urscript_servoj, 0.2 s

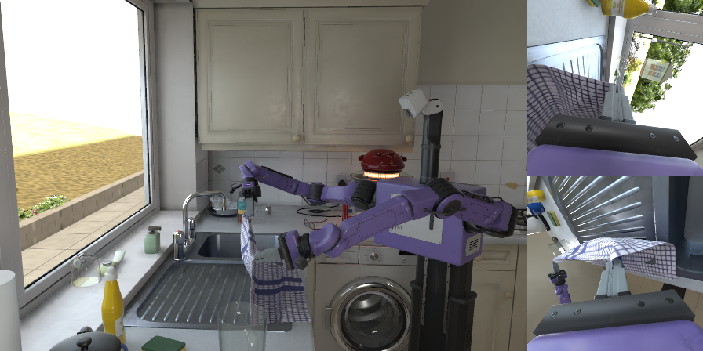R joints 131 107 74 85 -24 -118 -102, 399 -570 211, 42 52 -74, -61 -44 -65, 2. L joints 114 -8 32 53 -117 24 -22, 728 -134 216, 55 -78 -31, 18 -25 95, 2. Torso joints 777. Camera 1502 754 634, -66 -74 -15, -75 66 0
servoj([2.2849, 1.8626, 1.2847, 1.4872, -0.4164, -2.0602, -1.7849]) # right
rq_move(250) # right
servoj([1.9975, -0.1368, 0.5671, 0.9168, -2.0350, 0.4195, -0.3768]) # left
rq_move(250) # left
set_torso([0.777])

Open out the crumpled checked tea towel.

servoj([2.2836, 1.8749, 1.2894, 1.4961, -0.4170, -2.0665, -1.7815]) # right
rq_move(255) # right
servoj([1.9853, -0.1416, 0.5725, 0.9048, -2.0339, 0.4199, -0.3858]) # left
rq_move(255) # left
